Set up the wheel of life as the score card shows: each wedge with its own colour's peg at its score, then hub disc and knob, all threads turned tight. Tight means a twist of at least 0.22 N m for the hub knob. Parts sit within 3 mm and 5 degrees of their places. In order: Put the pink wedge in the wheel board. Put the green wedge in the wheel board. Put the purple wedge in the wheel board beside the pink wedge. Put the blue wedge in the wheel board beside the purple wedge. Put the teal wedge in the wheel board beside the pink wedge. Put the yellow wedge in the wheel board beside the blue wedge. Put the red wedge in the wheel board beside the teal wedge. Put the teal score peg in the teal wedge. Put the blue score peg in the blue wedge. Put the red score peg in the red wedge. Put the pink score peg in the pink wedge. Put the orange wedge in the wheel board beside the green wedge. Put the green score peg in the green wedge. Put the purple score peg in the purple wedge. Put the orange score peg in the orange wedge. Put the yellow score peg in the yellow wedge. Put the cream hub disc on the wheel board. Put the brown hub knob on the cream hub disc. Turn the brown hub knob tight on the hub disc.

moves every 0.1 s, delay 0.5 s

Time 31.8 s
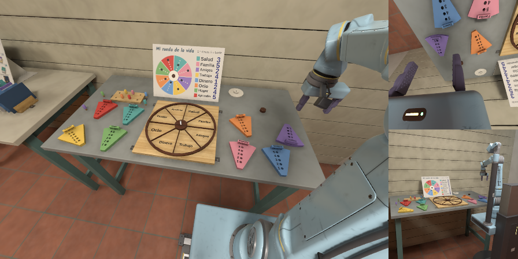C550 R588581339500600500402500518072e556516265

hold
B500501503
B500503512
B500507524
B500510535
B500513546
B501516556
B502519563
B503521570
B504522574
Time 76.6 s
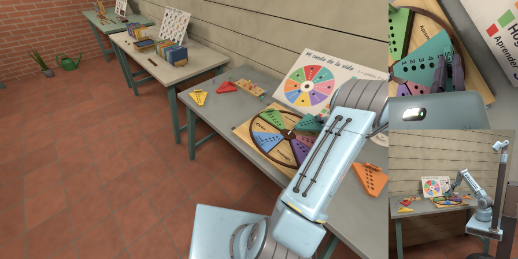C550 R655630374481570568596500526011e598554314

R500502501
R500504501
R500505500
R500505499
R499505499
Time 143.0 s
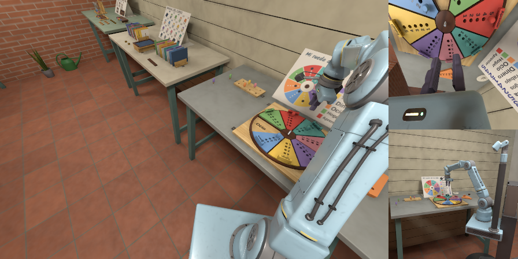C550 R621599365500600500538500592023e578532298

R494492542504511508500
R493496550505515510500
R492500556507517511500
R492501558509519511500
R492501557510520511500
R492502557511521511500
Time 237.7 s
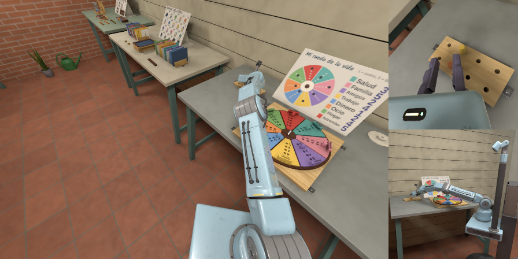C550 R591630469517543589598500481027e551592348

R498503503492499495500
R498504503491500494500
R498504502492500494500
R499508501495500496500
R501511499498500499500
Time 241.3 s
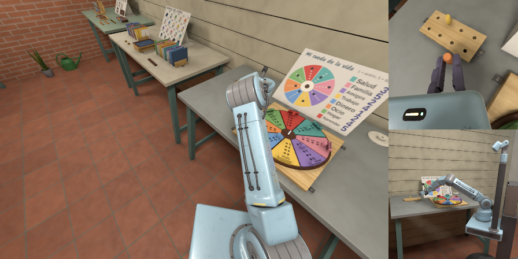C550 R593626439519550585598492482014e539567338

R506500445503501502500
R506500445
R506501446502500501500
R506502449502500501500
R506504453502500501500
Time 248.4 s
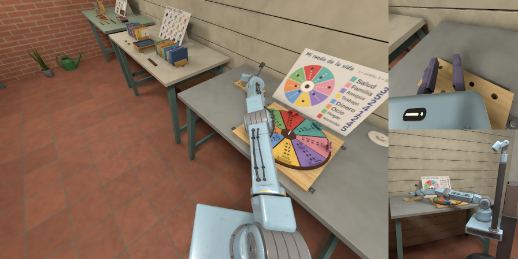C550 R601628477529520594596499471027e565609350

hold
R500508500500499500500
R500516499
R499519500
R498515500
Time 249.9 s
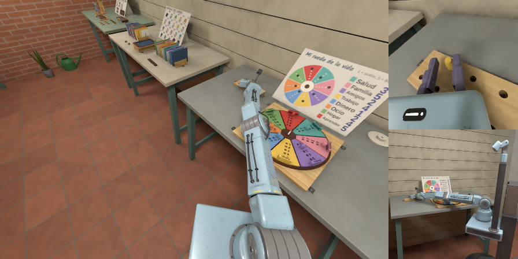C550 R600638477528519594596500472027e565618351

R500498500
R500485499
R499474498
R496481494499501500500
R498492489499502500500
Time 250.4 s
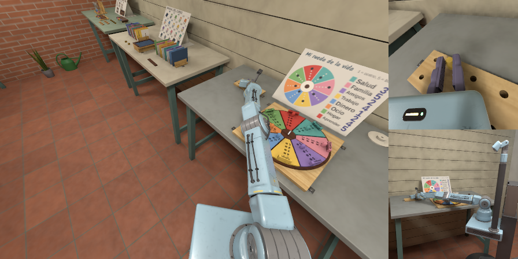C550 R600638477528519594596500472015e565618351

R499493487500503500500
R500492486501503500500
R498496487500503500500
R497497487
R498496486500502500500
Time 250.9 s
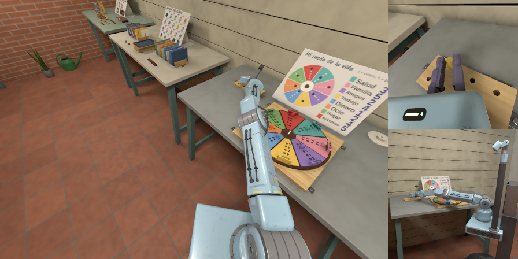C550 R599631475528520594596500471014e560609351

R497498481500504500500
R494500471500506500500
R492500461500508499500
R492500454500510499500
R491500449500511500500
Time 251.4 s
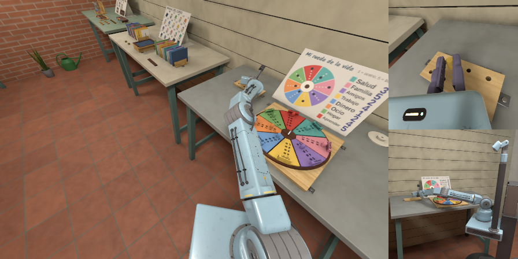C550 R599628468532520593594500467014e544601350

R491501449500511500500
R492503452500510500500
R494509463500507500500
R496515476500504500500
R498514489
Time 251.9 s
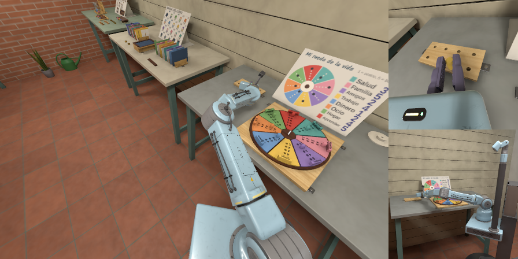C550 R595627448544519588589500455014e522597346

R499506497500501499500
hold
hold
R500504500501500500500
R499509500502500499500
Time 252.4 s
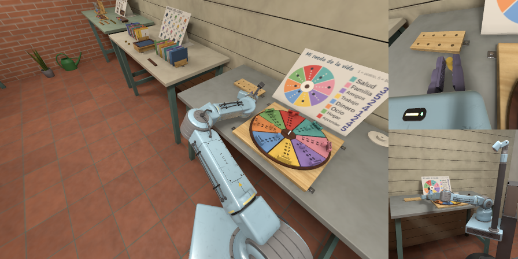C550 R591631428555519582583500444014e502598338

R499511500
R500510500
R500509500
R500507500
R500504500
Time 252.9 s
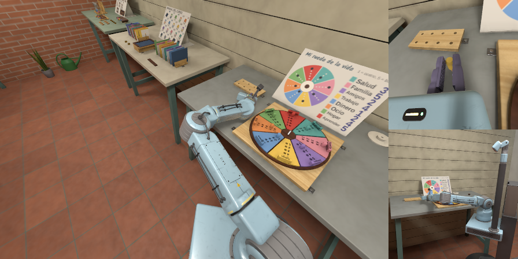C550 R591633428555518581583500444014e500601338

R500503500
hold
hold
hold
R500500500500500500512
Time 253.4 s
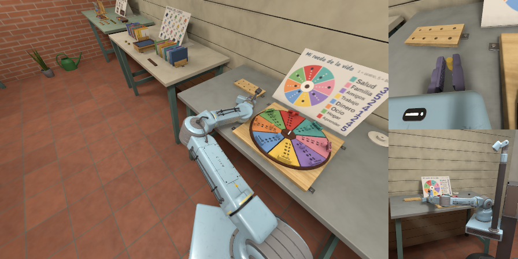C550 R591638428556516582583500444014e500608338

hold
hold
hold
hold
hold
R500492500
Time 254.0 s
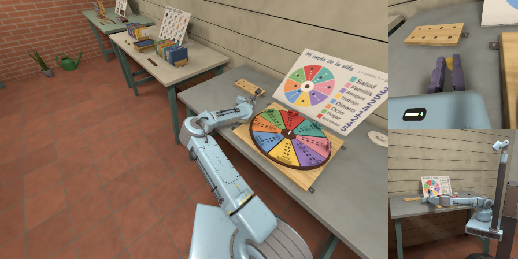C550 R591638428555516582583500444017e499609338

R501478500
R501476498495504504500
R501488497488510510500
R500498497483514514500
R500502497483515515500
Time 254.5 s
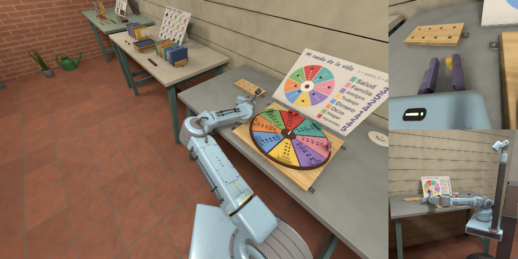C550 R591638428555517582583500444027e499609338

R499501498484515516500
R499501499485514517500
R500500499486515518500
R499502498486515519500
R498504499487515520500e540502510
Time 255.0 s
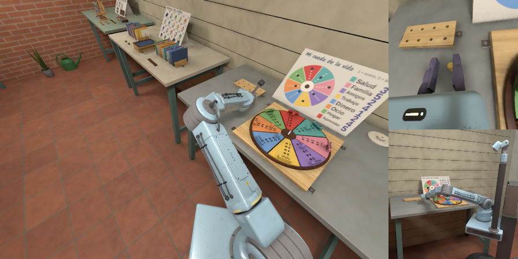C550 R591632427563539567573500431027e506585336

R500504499488515521500e536511512
R500505499491513519500
R500504500493511516500
R500503500496507509500
hold
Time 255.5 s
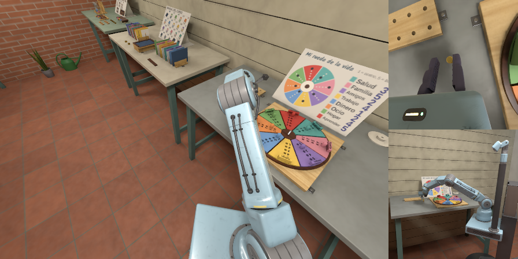C550 R591632426558573535551500414027e531566336

hold
R500500499
hold
R500501500
R501507501
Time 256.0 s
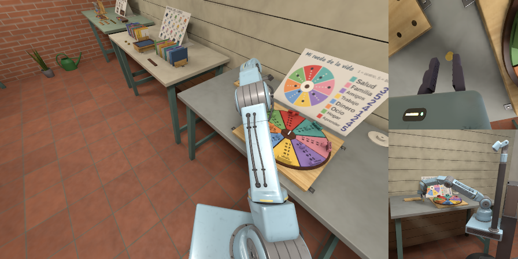C550 R591634426542590515534500406027e546573341

R501515501
R501518500
R500517500500501500500
R499514501
R499511502
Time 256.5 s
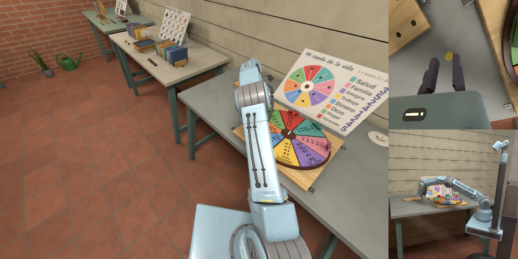C550 R591634426542590515534500406027e546573341

R499506502
hold
hold
hold
R500499500500500500473
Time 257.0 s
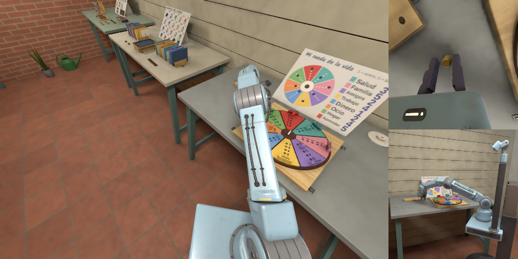C550 R591643427542590515533500406027e546576343

hold
hold
hold
hold
hold
R500493499
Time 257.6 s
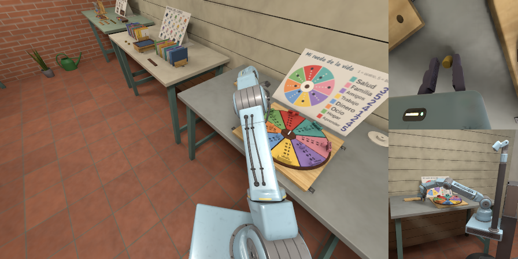C550 R591644427542590515533500406024e546578344

R501479498500502500500
R501467490500505500500
R503464476500510501500
R504467461500514500500
R505477452499516500500e482463476
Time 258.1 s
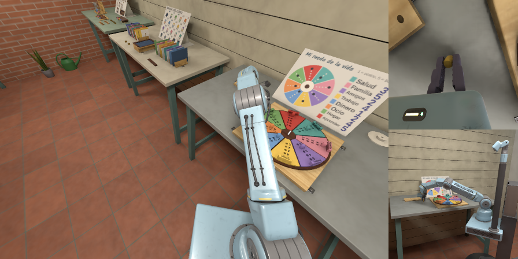C550 R591643427542590515533500406014e546578344

R506487447499518500500e482468476
R507493444499520500500e484471476
R506496443499521500500e486475477
R505499444499522500500e487479479
R506501443499522500500e489481480
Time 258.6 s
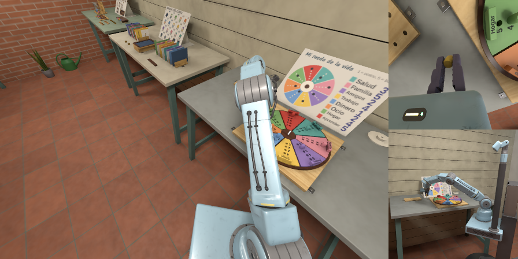C550 R592627415543590508517501401014e543565337

R506500443500522500500e491482481
R506500443500522500500
R506501443499521500500
R506501444499520500500
R506501444499520500500e496487483
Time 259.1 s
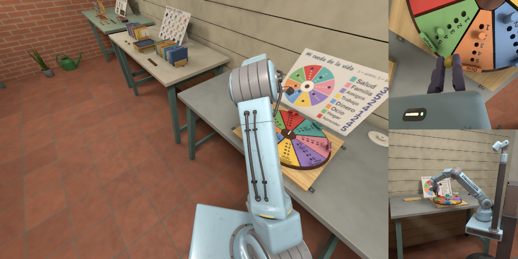C550 R595624384543590491479500402014e535549324

R506503446499518500500
R505508451499515500500
R504514459499512500500
R503519475500508499500
R502519487500505499500
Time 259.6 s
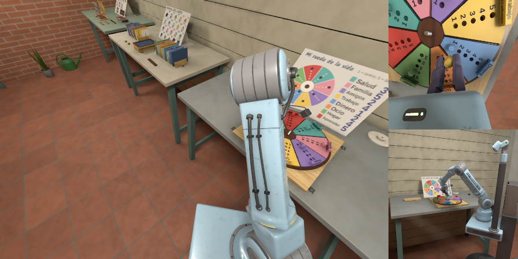C550 R598624353536590476443501418014e532539313

hold
R500502499
hold
hold
R500503500
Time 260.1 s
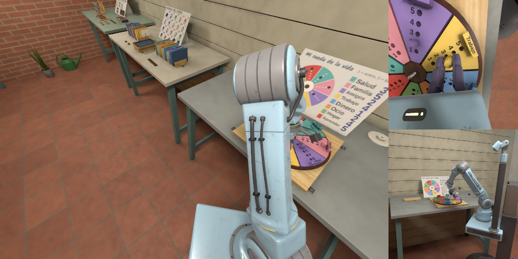C550 R600631333530590468426500433014e532536309

R499506500
R499507500
R500506500
R501506500e498505506
R500507500
R499507500
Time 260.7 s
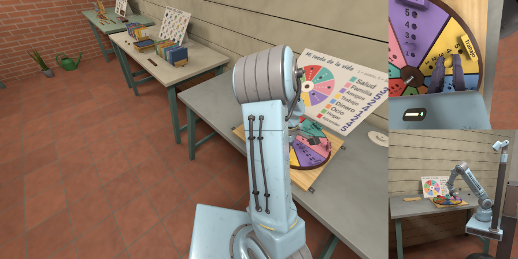C550 R600633332530590467425500433014e532537310

R500507500
R500505500
R500504500
hold
hold
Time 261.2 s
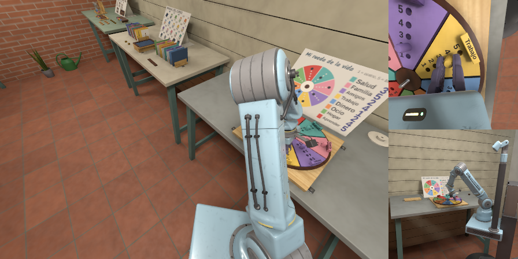C550 R600637332529590467425500433014e532539313

hold
R500500500500500500529
hold
hold
hold
hold
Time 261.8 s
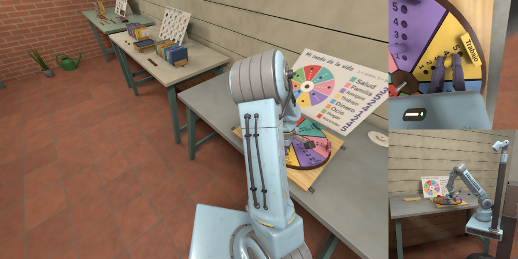C550 R600639332530590467425500433014e532540315

hold
R500491500
R500476500
R503463500500499500500
R509457501499498500500e502484478
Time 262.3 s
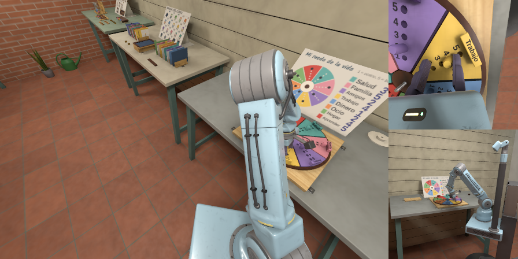C550 R600639332529590467425500433044e532540314

R524465504498496499500
R542482507497492497500
R554496509496489496500
R557500510496487496500
R557501510496485495500e526513520
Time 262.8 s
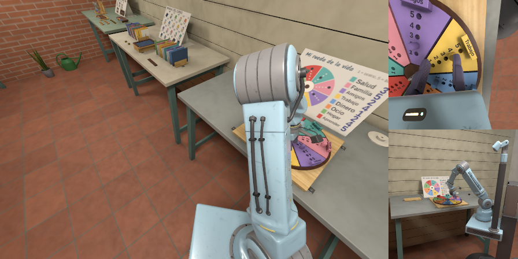C550 R601627332530590468426500433044e532536308

R558501510497484494500e526514519
R557501510497483493500
R559500510497482493500
R558501511497482493500
R558501510498481492500
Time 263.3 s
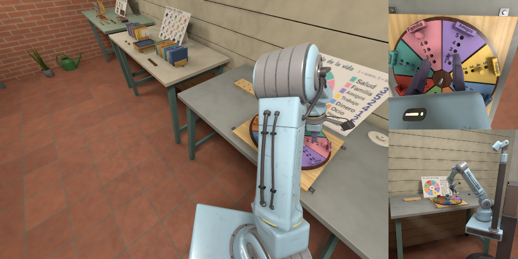C550 R626620336541586469440500420044e543536312

R558501510499480491500
R557500510499481491500
R558500511499481492500
R557501510500481492500
R557501509501481492500
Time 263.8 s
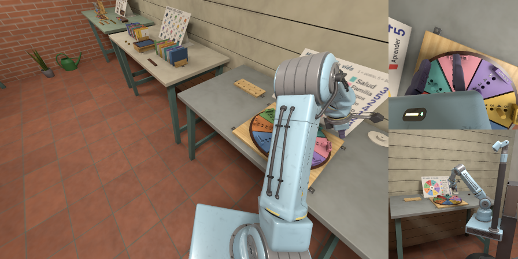C550 R657620341559578479468499405044e559543319

R557501511501481492500
R556501510502482492500
R556503511502482492500
R556506510502483493500
R555510510503484494500
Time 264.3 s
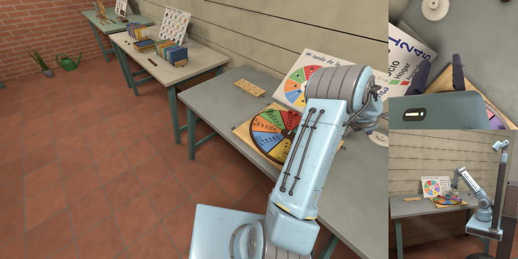C550 R688620346574568501502499400044e580548319

R550515509503486495500
R544522508503488495500
R534528505503490496500
R520529502503492497500
R509522501502495498500
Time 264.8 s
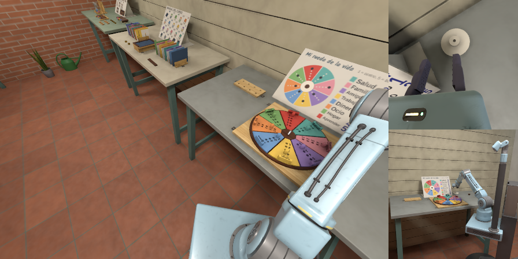C550 R718622351577557526533499406044e608557308

R502511502501497499500
R500503501
hold
hold
hold
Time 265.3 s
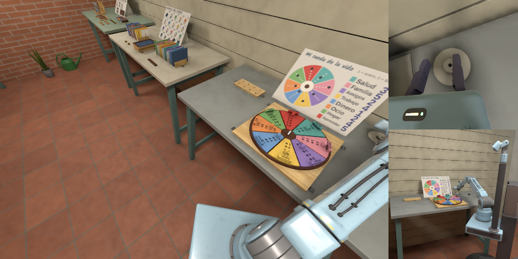C550 R736635354575551543549500413044e631576295

R499507498
R499515497
R499518498
R500515499
R500512501
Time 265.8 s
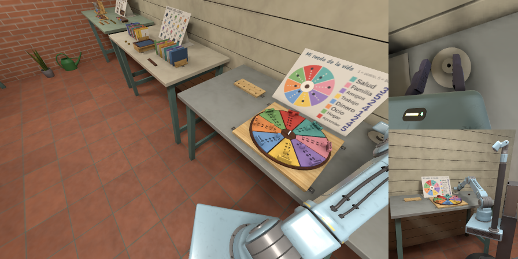C550 R736636354575550544551500414044e633578294

R500510501
R499505501
hold
hold
hold
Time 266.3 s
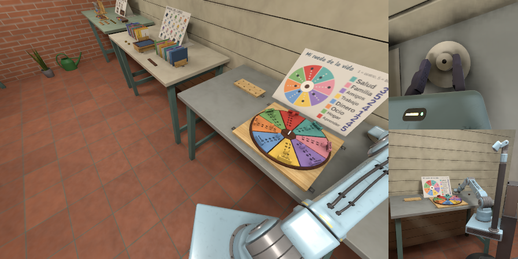C550 R736643353575550544551500414044e633581296

R500500500500501500460
R500500500500501500460
R500500501500500500460
hold
hold
hold
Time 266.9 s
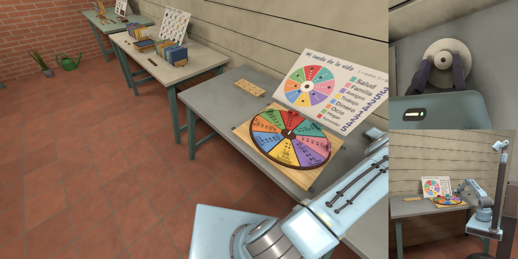C550 R736645353575550544551500414044e633582297

R500500500500500500462
hold
R500498499
R497485499
R492470499
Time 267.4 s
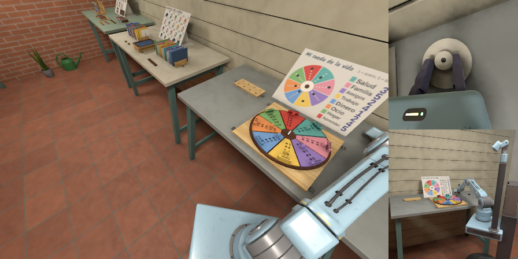C550 R736645353575550544550500414033e633582298

R479464497500499500500
R467466494
R456473492500499500500
R450481491e460456507
R448487491499499500500e459461507
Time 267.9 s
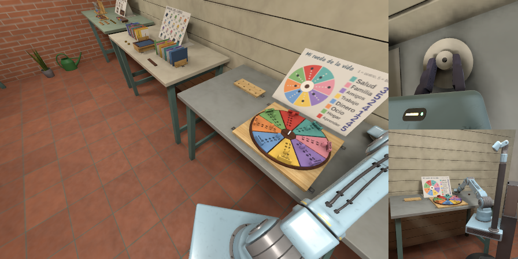C550 R735641353575550544550500414030e632580297

R447490492
R447494494500499500500
R446497494500499500500
R445498494500499501500
R444499497500498500500e463480501
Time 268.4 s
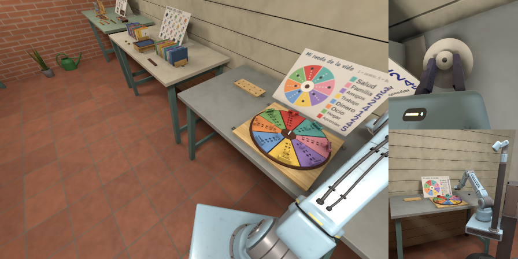C550 R714626350574549545552500415030e616557299

R445500498e464483500
R445501499499499500500
R445501501499498500500
R445501503500498500500
R445501505500498500500
